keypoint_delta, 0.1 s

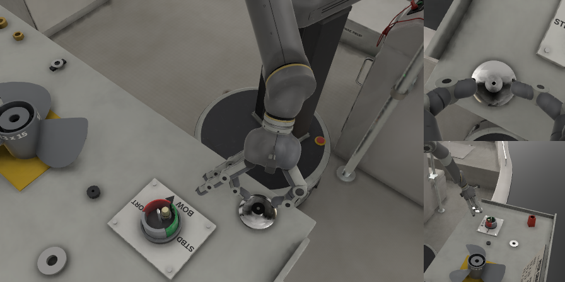R 109 761 378, -13 87 -48, -96 0 27, 44, tips 0 -35 158, 30 125 157, 0 32 160, -30 125 157. Camera 816, 1 82 58, 100 -1 0

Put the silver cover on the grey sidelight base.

R500501501504500498496500501t500500500i500499501m500500500r500500500
